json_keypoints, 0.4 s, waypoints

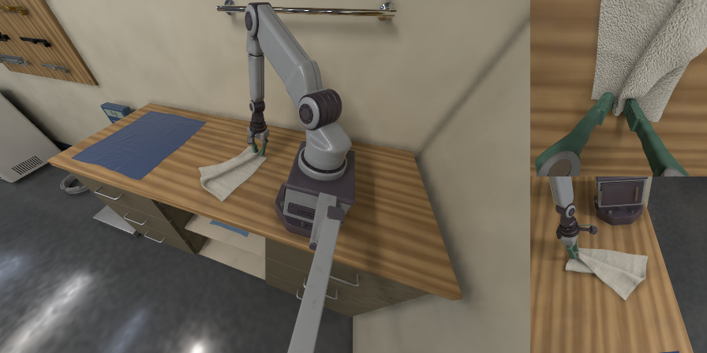R 268 -214 908, 0 0 -100, 97 -26 0, 18. Camera 26 385 1426, 23 -65 -73, -94 -33 0
{"arm": {"points": [267.3, -214.2, 1028.4, 249.0, -209.6, 908.3, 286.1, -219.4, 908.4]}}

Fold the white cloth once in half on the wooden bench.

{"arm": {"points": [227.5, -203.4, 1043.8, 203.5, -197.1, 923.7, 252.1, -209.9, 923.9]}}
